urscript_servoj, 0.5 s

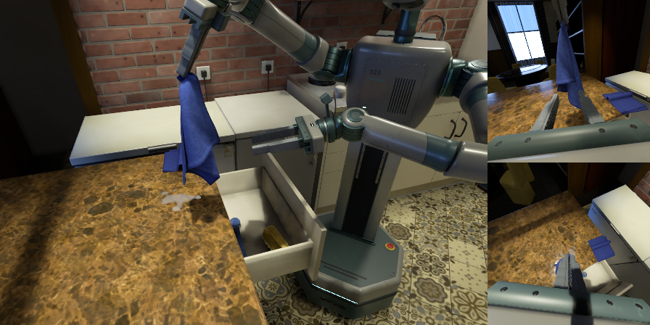R joints 129 32 -109 63 88 -112 -78, 701 -427 666, 12 -47 -87, -99 -15 -6, 4. L joints 81 10 -84 106 -161 39 -115, 627 -272 468, 49 -85 -20, -86 -50 1, 49. Torso joints 710. Camera 1246 28 859, -73 -40 -55, -47 88 -1
servoj([2.2497, 0.5536, -1.9080, 1.1040, 1.5317, -1.9530, -1.3575]) # right
rq_move(248) # right
servoj([1.4079, 0.1820, -1.4663, 1.8561, -2.8054, 0.6846, -2.0051]) # left
rq_move(158) # left
set_torso([0.710])

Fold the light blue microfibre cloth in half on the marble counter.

servoj([2.2823, 0.4828, -2.0834, 1.0181, 1.6985, -1.9980, -1.0035]) # right
rq_move(255) # right
servoj([1.2512, 0.1967, -1.3678, 1.7953, -2.8760, 0.5045, -2.1368]) # left
